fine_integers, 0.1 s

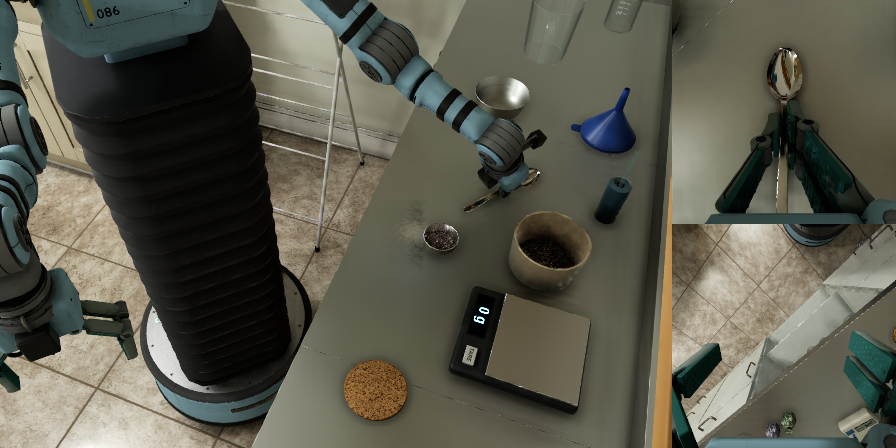R 552 -213 258, 0 0 -100, 0 100 0, 120. L 351 578 27, -25 43 -87, 97 16 -20, 5. Camera 982 -52 915, -59 24 -77, 40 92 -1
55217,-21297,25784,-1,-31409,-6,11997,35058,57769,2693,-17545,-19635,-2151,544

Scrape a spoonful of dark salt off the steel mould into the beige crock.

55266,-21207,25793,1,-31407,3,11999,35114,57766,3467,-17560,-19630,-2139,0
